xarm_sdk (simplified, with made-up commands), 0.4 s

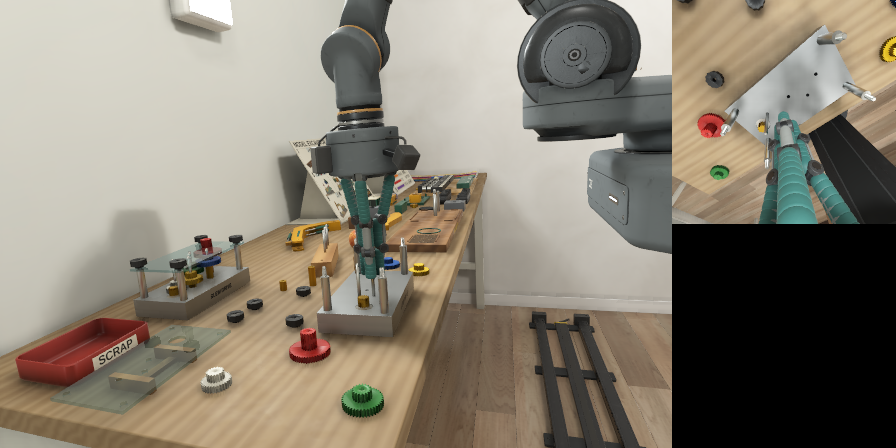R 447 42 873, 0 0 -100, 11 -99 0, 6. Base. Camera 268 638 1062, 35 -92 -19, -94 -34 -8
arm.set_servo_cartesian([446.7, 42.0, 872.9, -179.8, 0.3, 6.2])
arm.set_gripper_position(41)
base.move(0.0, 0.0, 0.0)

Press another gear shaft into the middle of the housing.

arm.set_servo_cartesian([446.6, 42.1, 884.7, -179.8, 0.2, 6.2])
arm.set_gripper_position(93)
